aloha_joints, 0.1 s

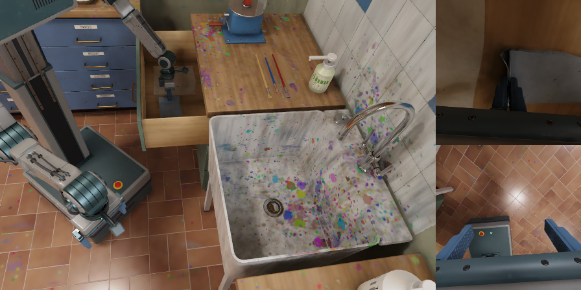R joints 25 0 90 0 -115 0, 599 -239 963, 0 0 -100, 0 -100 0, 110. L joints -29 28 74 48 -41 -151, 198 459 614, 16 -14 -98, 74 -63 21, 3. Torso joints 900. Camera 949 -345 1795, -27 51 -82, 80 59 10
[-0.502, 0.489, 1.296, 0.844, -0.709, -2.632, 0.03, 0.441, -0.001, 1.568, -0.002, -2.009, 0.000, 1.00, 0.900]

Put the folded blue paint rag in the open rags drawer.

[-0.519, 0.496, 1.321, 0.821, -0.712, -2.593, 0.29, 0.441, -0.001, 1.568, -0.002, -2.009, 0.000, 1.00, 0.900]
